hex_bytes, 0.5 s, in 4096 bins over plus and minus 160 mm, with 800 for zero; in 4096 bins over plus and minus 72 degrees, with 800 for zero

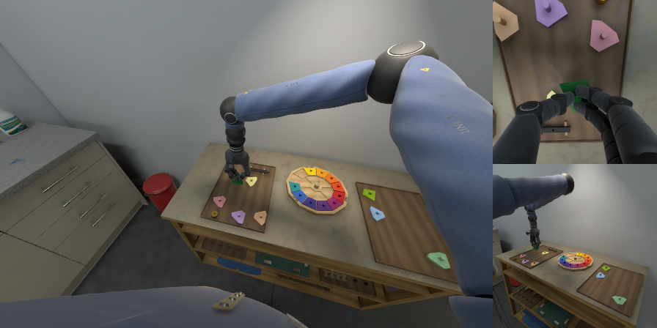R -41 618 538, 1 100 1, -94 0 34, 0, tips 0 -12 176, 15 10 177, -15 8 177. Base. Camera 706, 0 70 71, 100 0 0

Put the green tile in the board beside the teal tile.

7216247D87F78085D8FFB800800800800800800800800800800800800
